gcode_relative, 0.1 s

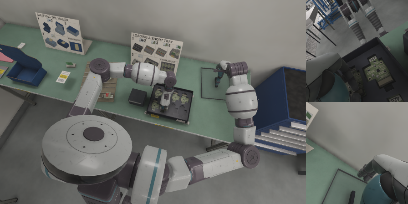R 787 -484 238, 0 0 -100, 100 0 0, 119, tips 21 -14 152, 30 130 154, 6 130 155. L 573 -160 41, 17 -2 -98, 98 10 17, 0, tips 24 -43 133, 28 -71 136, 9 -55 81. Base. Camera 103 -201 1112, 39 11 -91, 25 -97 -1

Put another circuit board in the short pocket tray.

T2 G91 G1 X0.5 Y0.0 Z-0.8
T2 M100 (thumb) 1.4 -1.0 -0.2
